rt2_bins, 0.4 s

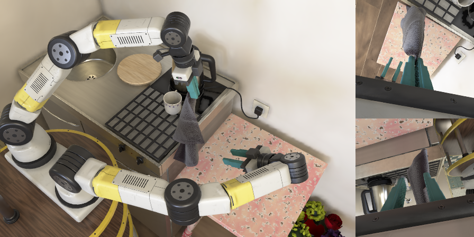R 480 -519 1022, 3 82 -57, -100 4 0, 38. L 482 -351 1244, 14 -17 -97, 96 26 9, 4. Camera -178 -810 2089, 49 40 -77, 62 -79 -1

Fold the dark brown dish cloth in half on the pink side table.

0 128 128 128 128 128 128 166 143 99 88 129 133 137 255
